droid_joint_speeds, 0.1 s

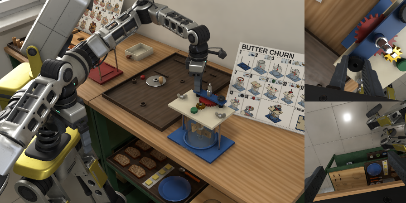R joints 117 56 -69 130 -49 111 -162, 249 -199 332, 0 0 -100, -91 41 0, 110. L joints -56 126 58 93 109 -86 -142, 462 311 212, -1 0 -100, 8 -100 0, 24. Torso joints 436. Base. Camera 756 -806 970, -33 75 -58, 93 35 -7

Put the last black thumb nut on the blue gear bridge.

[0.01, 0.01, 0.01, 0.01, 0.01, 0.00, 0.00, 0.00, 0.03, -0.01, 0.00, 0.04, 0.01, -0.01, 0.00, 0.64, 0.000, 0.000, 0.000, 0.00]
